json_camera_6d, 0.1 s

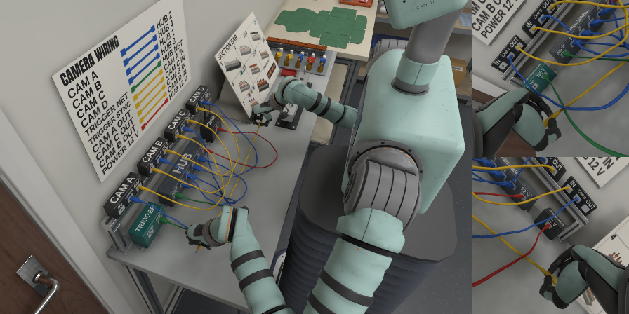R 89 -118 1209, -1 69 72, -93 -27 25, 0, tips 15 31 89, 16 46 91, 6 36 55. L -94 239 863, 0 70 72, 94 26 -25, 0, tips 14 -31 89, 16 -47 91, 5 -36 54. Base. Camera 829, 0 -70 -72
{"right": {"position": [0.089, -0.118, 1.209], "rotation": [-0.364, 0.668, -0.648, -0.931, -0.266, 0.249], "gripper": 0.000, "thumb": [0.015, 0.031, 0.089], "index": [0.016, 0.046, 0.091], "middle": [0.006, 0.036, 0.055]}, "left": {"position": [-0.094, 0.239, 0.863], "rotation": [0.355, -0.669, 0.653, 0.935, 0.255, -0.246], "gripper": 0.000, "thumb": [0.014, -0.031, 0.089], "index": [0.016, -0.047, 0.091], "middle": [0.005, -0.036, 0.054]}, "base": [0.000, 0.000, 0.000]}

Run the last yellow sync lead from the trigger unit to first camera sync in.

{"right": {"position": [0.089, -0.118, 1.209], "rotation": [-0.364, 0.668, -0.648, -0.931, -0.266, 0.250], "gripper": 0.000, "thumb": [0.018, 0.048, 0.079], "index": [0.020, 0.029, 0.078], "middle": [0.006, 0.037, 0.052]}, "left": {"position": [-0.094, 0.239, 0.863], "rotation": [0.354, -0.670, 0.653, 0.935, 0.255, -0.246], "gripper": 0.000, "thumb": [0.017, -0.049, 0.078], "index": [0.020, -0.029, 0.078], "middle": [0.005, -0.037, 0.053]}, "base": [0.000, 0.000, 0.000]}
